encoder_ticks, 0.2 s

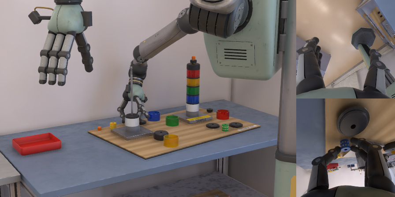R joints 78 35 -135 35 -31 64 -55, 609 -392 37, -5 54 -84, -99 9 11, 24, tips 0 -21 145, 23 20 146, 0 20 147, -23 100 132. L joints 14 130 -6 127 -72 37 -144, 338 446 406, 0 0 -100, 0 -100 0, 126, tips 0 76 145, 23 -74 147, 0 -74 147, -23 -74 147. Torso joints 796. Base. Camera -246 1357 608, 39 -89 -24, -92 -40 0
2930,2450,517,2441,1690,2773,1426,24,0,-21,145,23,20,146,0,20,147,-23,100,132,2209,3524,1983,3498,1225,2464,411,126,0,76,145,23,-74,147,0,-74,147,-23,-74,147,796,0,0,2048

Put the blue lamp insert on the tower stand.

2931,2450,517,2442,1689,2772,1426,9,0,-18,145,23,20,146,0,18,146,-23,102,129,2209,3524,1983,3498,1225,2464,411,126,0,76,145,23,-74,147,0,-74,147,-23,-74,147,796,0,0,2048
